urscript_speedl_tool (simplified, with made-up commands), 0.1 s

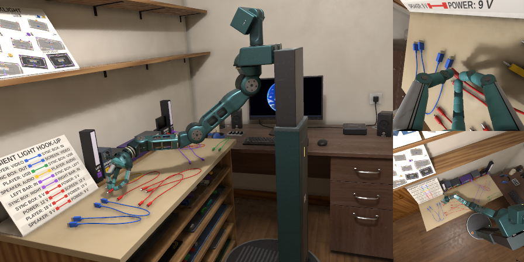R -418 560 1332, -36 80 -48, 47 60 64, 10, tips 0 -19 153, 9 5 150, -9 5 150. Base. Camera 1426, -2 25 97, 100 9 0

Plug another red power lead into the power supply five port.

speedl(in_tool([-0.006, -0.070, -0.106, 0.00, 0.00, 0.00]), a=5)
rq_move(254)
set_thumb([0.000, 0.000, 0.000])
set_index([0.000, 0.000, 0.000])
set_middle([0.011, -0.011, -0.011])
set_base([0.000, 0.000, 0.00])
